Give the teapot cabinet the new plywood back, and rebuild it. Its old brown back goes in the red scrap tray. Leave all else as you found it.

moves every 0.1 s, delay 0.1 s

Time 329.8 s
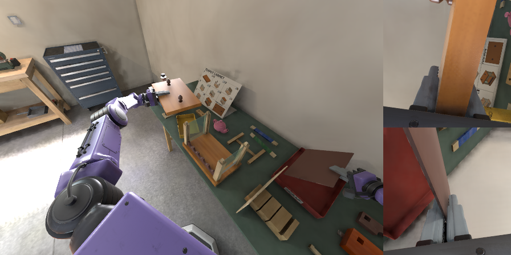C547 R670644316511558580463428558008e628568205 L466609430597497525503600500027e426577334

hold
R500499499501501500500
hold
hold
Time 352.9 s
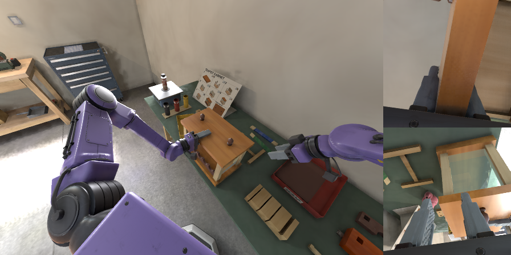C547 R585609327471583547416502445040e597517226 L523624362590497544503600500027e426558333

hold
L500500500
hold
L500501500500500500538
hold
L497501499
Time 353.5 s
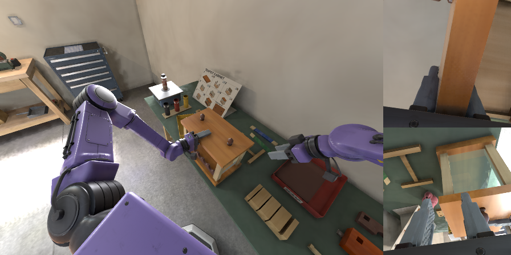C547 R585609327471583547416502445040e597517226 L523624362590497544503600500041e426558333

L487500498
L473499496
L459499495
L450499495
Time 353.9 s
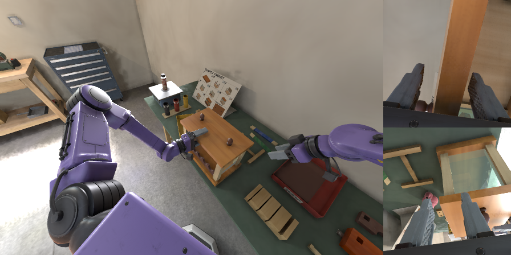C547 R585609327471583547416502445040e597517226 L515624361590497544503600500065e419557330

L444497497e463487475
L442493501e472479475
L443490506e482473477
L445489511e490472480
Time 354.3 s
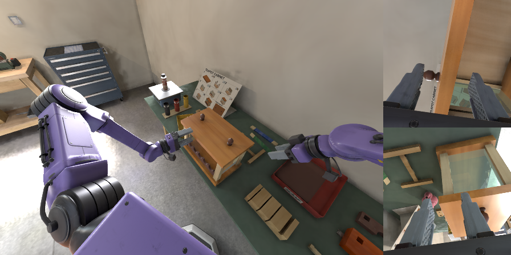C547 R585609327471583547416502445040e597517226 L494622361590497544503600500065e408550322

L451489512e494477484
L457491511e496482487
L467492509e498487491
L475494507
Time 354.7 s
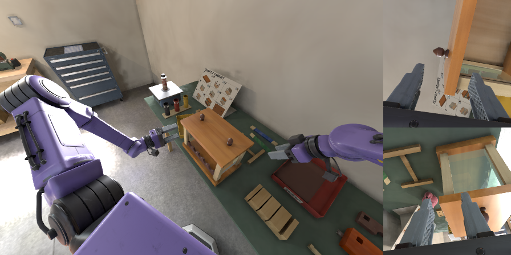C547 R585609327471583547416502445040e597517226 L478619364590498544503600500065e406542317

L486496504
hold
hold
hold
hold
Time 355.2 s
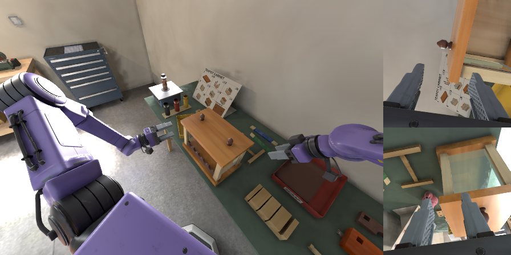C547 R585609327471583547416502445040e597517226 L475618365590497544503600500065e406541316

hold
L500500501
L500501501
hold
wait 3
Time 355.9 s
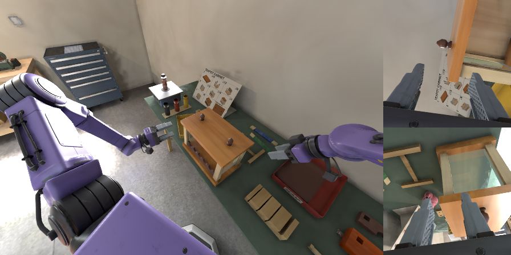C547 R585609327471583547416502445040e597517226 L475618366590497544503600500065e406541316

hold
hold
hold
hold
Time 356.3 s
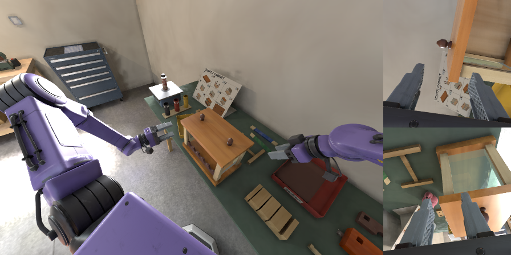C547 R585609327471583547416502445040e597517226 L475618366590497544503600500065e406541316

hold
hold
hold
hold
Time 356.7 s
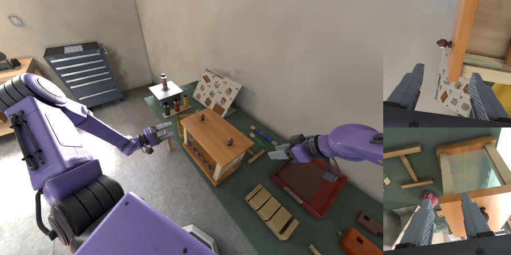C547 R585609327471583547416502445040e597517226 L475618366590497544503600500065e406541316

done
